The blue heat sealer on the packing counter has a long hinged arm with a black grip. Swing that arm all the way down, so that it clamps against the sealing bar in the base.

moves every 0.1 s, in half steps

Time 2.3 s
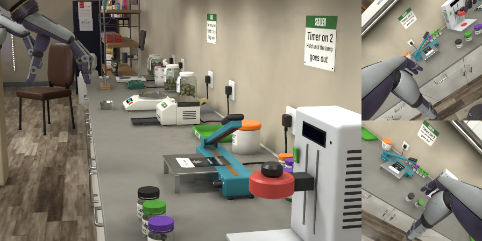C511 R432531555500600499599500516106t516488636i528615637m506616638r482616634 L383531633500600500401500484105t517512636i528385637m506384638r482384634

hold
Rt508504501i500504499m500501500
Rt541529501i502517492m500512499r500505499
Rt563562485i503527485m500527494r498516494
Rt556590463i504538472m500542482r497530486
Rt513596448i503527478m500540477r497530483
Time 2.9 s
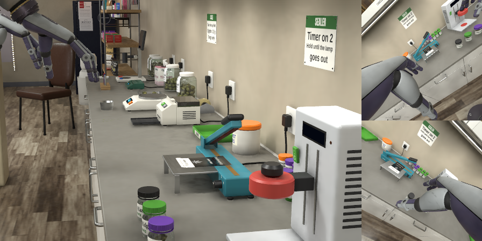C511 R432531555500600499599500516082t580543624i531642622m505642632r481632628 L383531633500600500401500484105t517512636i528385637m505384638r482384634

Rt482571458m500524484r497528478
Ri500503496m500512488
Rt489511494i500502497m500505494r499509490
Rt493503499i500502497
R509504505
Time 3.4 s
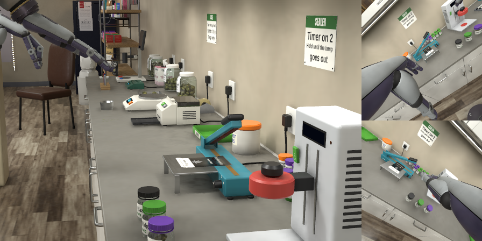C511 R432531555500600499599500516034t564613582i533657607m505670611r478660606 L383531633500600500401500484105t517512636i528385637m506384638r482384634

R524512516498500498500
R540520530t499501500
R553526540499502496500
R564530546497504493500
R571532551497502493500
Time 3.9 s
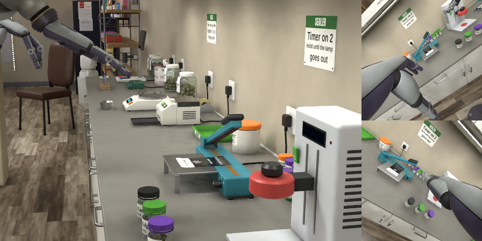C511 R443536563503600497599498515033t561614582i533658606m506670611r478660606 L383531633500600500401500484105t517512636i528385637m505384638r482384634

R577536556495502493500t501500500
R577536554495502491500
R577536556497502492500t501500500
R577536556497504492500t499500500
R577538556495504491500
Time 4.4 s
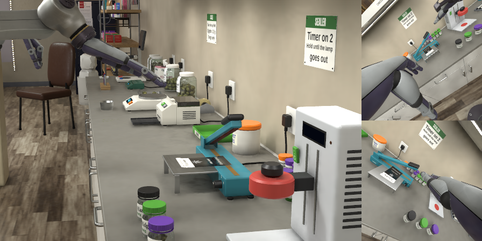C511 R462545577507600494599494513034t562614582i533658606m505670611r478660606 L383531633500600500401500484105t517512636i528385637m505384638r482384634

R579538556496502489500t499500500
R579536556498502490500
R577536556498502490500
R577538556495504491500
R577536556494504489500
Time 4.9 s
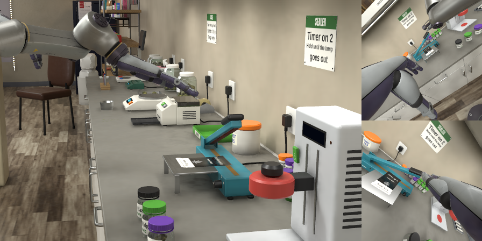C511 R483556592515598489598487511034t561614582i533658606m506670611r478660606 L383531633500600500401500484105t517512636i528385637m506384638r482384634

R579536556494502489500
R578536558496502489500
R577538556496504489500
R578538558494504487500
R571534553494502487500
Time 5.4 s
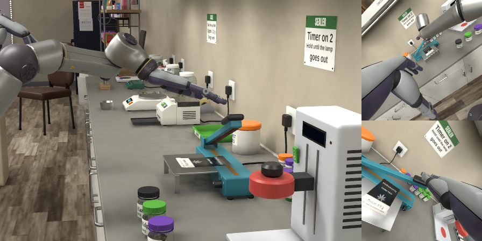C511 R506566609523596483597478509034t561614582i533658606m506670611r478660606 L383531633500600500401500484105t517512636i528385637m505384638r482384634

R562530546494502489500
R548520533496504489500
R536516528497502492500
R522510515
R509504507498500498500
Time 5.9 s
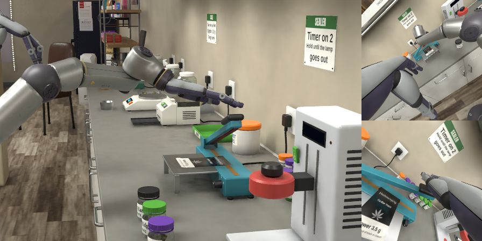C511 R518572617529593479596472508034t561614582i533658606m505670611r478660606 L383531633500600500401500484105t517512636i528385637m506384638r482384634

R502500502
hold
hold
R503506496
R506518489
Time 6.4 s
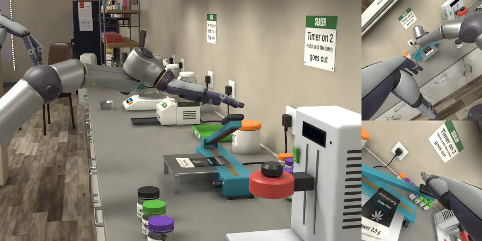C511 R518573617530593479595471508034t561614582i533658606m505670611r478660606 L383531633500600500401500484105t517512636i528385637m505384638r482384634

R511530483
R513538480
R514544476504500501500
R512550473512500504500r500501500
R510556475515502506500
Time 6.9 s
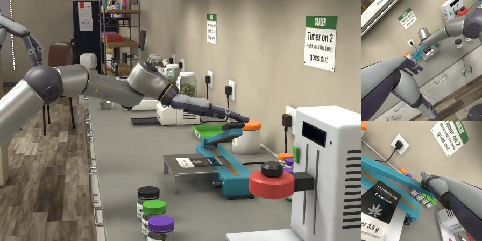C511 R522583612529594482596472507034t561614582i533658606m505670611r478661604 L383531633500600500401500484105t517512636i528385637m505384638r482384634

R505558481515502506500r500499502
R502562484517500509500
R500562486517500509500r500497504
R499558490515500506500
R499550494513502506500r500497504
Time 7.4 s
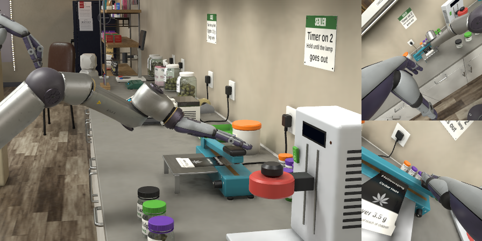C511 R522598609524597494597476503034t561614582i533658606m505670611r478662604 L383531633500600500401500484105t517512636i528385637m506384638r482384634

R499542496511502506500
R498536498507500505500
R498528498r500496504
R498526500r500496504
R498524498
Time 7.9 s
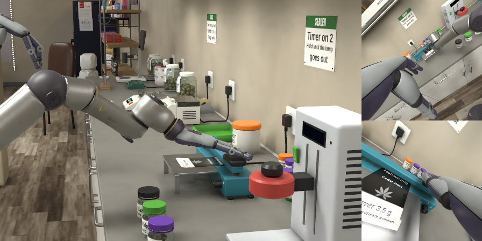C511 R522605608523597500597477502035t561614582i534660603m506671609r477664601 L383531633500600500401500484105t517512636i528385637m505384638r482384634

hold
Rm500497503r501493508
R498518498i500497504m500497504r501492509
Rm500497504r501491511
Ri500497505m500497504r501490512
Ri499496505m500496505r501489512
Rr501490511
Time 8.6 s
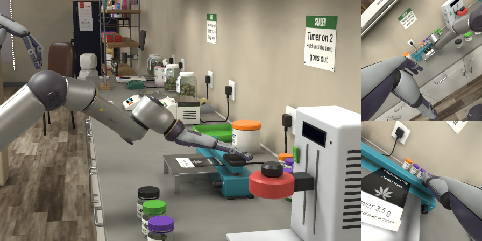C511 R523605608525597500597475502035t561614582i534660604m505671609r477663602 L383531633500600500401500484105t517512636i528385637m505384638r482384634

Ri499496505r501490512
R494514499m500497504r501489513
R494502499
R496484501497502508500r501492510
R495464503492502503500i500498502m500498502r501492509
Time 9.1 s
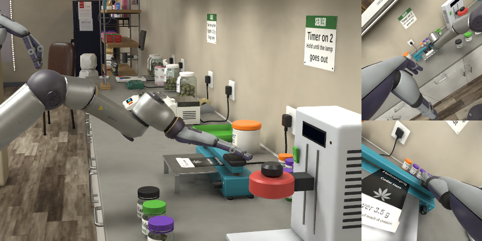C511 R523604608524597499597476502033t561614582i533658607m506669613r478660606 L383531633500600500401500484105t517512636i528385637m505384638r482384634

R497442510486502498500m500501499r501494507
R498428512482500495500i500502498m500502497
R497420522479500495500i500502497m500502497
R496412530477500493500m500501498r500498502
R484412526484500496500r500499500
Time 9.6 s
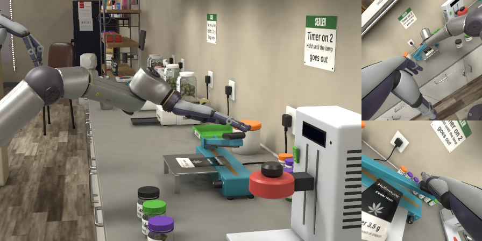C511 R522583612529594482596471506034t561614582i533659606m506670611r478656612 L383531633500600500401500484105t517512636i528385637m506384638r482384634

R470416510496500499500i500501498r500500499
R451424487506500501500i500500499r500500499
R437442464514500502500r500499501
R428456451516500502500i500499501r500504497
R425464445518500505500r500504496
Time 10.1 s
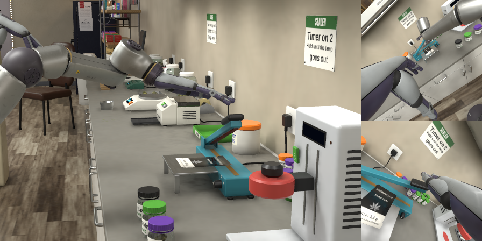C511 R510567608529595487596471505034t561614582i533659605m506670611r478656611 L383531633500600500401500485105t517512636i528385637m506384638r482384634

R431472447516500504500r500504495
R439478451514500504500
R451484460512500504500r500501498
R464488468510500503500r500500499
R478494483
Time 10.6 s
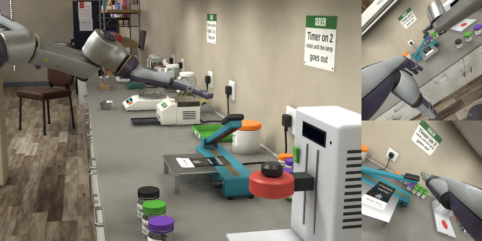C511 R494561596527596499596473502034t561614582i533658606m505670611r478661606 L383531633500600500401500485105t517512636i528385637m505384638r482384634

hold
hold
hold
hold
hold
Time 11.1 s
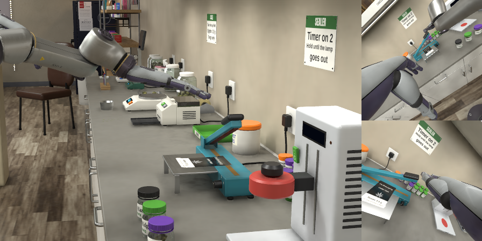C511 R492560595526597500597474501034t561614582i533658606m505670611r478660605 L383531633500600500401500484105t517512636i528385637m506384638r482384634

hold
hold
hold
hold
hold
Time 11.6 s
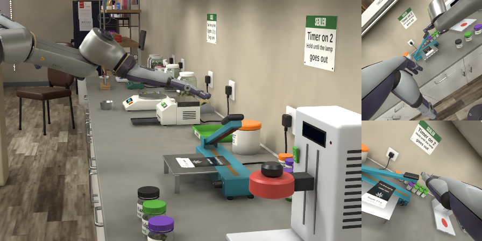C511 R492560595526597500597474501034t561614582i533658606m505670611r478660605 L383531633500600500401500484105t517512636i528385637m505384638r482384634

done
